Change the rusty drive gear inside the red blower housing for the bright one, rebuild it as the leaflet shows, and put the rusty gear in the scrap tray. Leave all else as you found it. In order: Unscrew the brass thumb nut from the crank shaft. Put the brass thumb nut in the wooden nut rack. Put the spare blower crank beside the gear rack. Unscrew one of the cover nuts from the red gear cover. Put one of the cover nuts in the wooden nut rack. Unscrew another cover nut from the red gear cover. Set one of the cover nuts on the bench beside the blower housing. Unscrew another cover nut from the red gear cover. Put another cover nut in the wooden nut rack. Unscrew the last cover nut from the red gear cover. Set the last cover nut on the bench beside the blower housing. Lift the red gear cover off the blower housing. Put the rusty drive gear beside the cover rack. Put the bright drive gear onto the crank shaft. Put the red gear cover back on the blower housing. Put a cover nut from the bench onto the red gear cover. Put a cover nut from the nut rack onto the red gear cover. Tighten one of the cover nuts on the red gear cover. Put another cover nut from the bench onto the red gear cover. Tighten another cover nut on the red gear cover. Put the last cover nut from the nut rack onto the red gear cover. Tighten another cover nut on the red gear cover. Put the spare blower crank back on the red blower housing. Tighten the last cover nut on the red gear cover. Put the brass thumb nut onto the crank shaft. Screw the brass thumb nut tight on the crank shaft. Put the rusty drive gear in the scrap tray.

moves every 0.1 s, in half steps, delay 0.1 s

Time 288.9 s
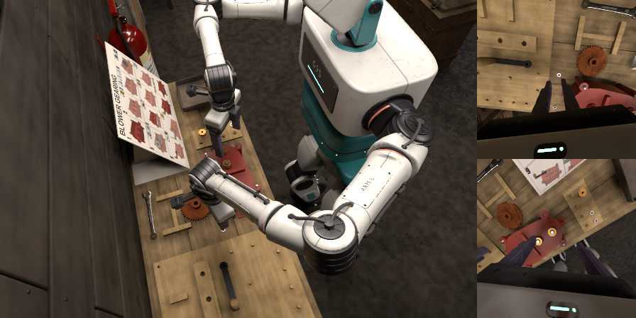C558 R476723405499600499532501595105e466655478 L470734342501600500447501585025e527645296

R499518602502388498500 L499558504
R499518602502388500500 L500542500
R500516596502394500500e538504593 L498522498
R500514586502402500500e540498581
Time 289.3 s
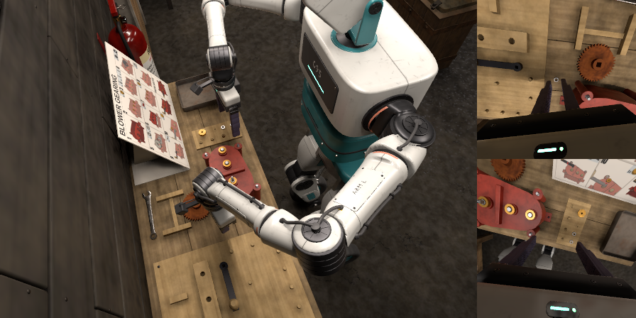C558 R476727427500600499451501587105e471658501 L470746343500600500447500585025e524652298

R497512569502420500500
R498510553502442500500 L500500500
R501506529502468500500 L500500500
R500500508502488500500
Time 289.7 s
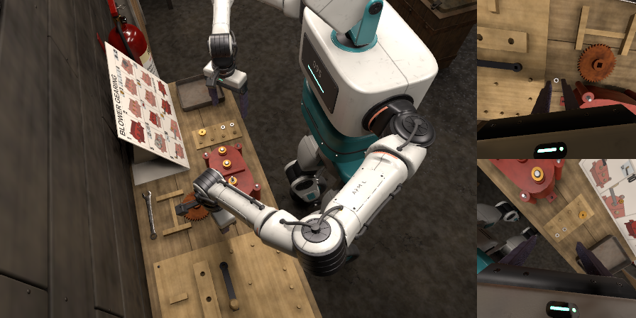C558 R475729441500600499413500550105e480658516 L470746343500600500447500585025e524652298

hold
hold
hold
hold
hold
